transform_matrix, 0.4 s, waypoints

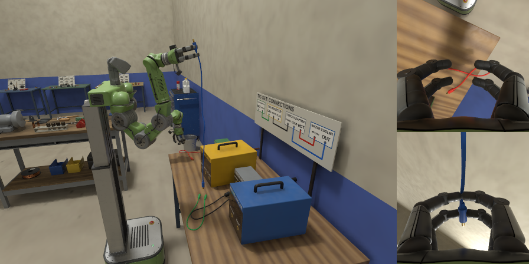R 481 -434 879, 84 -50 21, 50 87 3, 0, tips 18 -9 132, 18 5 131, -18 12 129, -18 -14 130. L 443 218 137, 0 1 -100, -34 94 0, 37, tips 19 26 131, 18 -27 130, -18 -26 131, -18 26 131. Base. Camera 240 -1498 877, 20 92 -35, 97 -22 -2
right matrix: 0.201 0.501 0.842 0.481 -0.081 0.865 -0.495 -0.434 -0.976 0.032 0.214 0.879; gripper: 0.000; thumb: 0.018 -0.009 0.132; index: 0.018 0.005 0.131; middle: -0.018 0.012 0.129; ring: -0.018 -0.014 0.130
left matrix: -0.940 -0.342 0.003 0.443 -0.342 0.940 0.006 0.218 -0.005 0.004 -1.000 0.137; gripper: 0.037; thumb: 0.019 0.026 0.131; index: 0.018 -0.027 0.130; middle: -0.018 -0.026 0.131; ring: -0.018 0.026 0.131
base: 0.000 0.000 0.000

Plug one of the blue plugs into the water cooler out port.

right matrix: 0.200 0.500 0.842 0.480 -0.079 0.865 -0.495 -0.434 -0.977 0.033 0.213 0.880; thumb: 0.018 0.012 0.114; index: 0.018 -0.025 0.103; middle: -0.018 -0.015 0.108; ring: -0.018 0.016 0.108
left matrix: -0.942 -0.336 0.001 0.443 -0.336 0.942 0.003 0.218 -0.002 0.003 -1.000 0.137; thumb: 0.019 0.027 0.131; index: 0.018 -0.027 0.131; middle: -0.018 -0.027 0.131
base: 0.001 -0.018 0.000
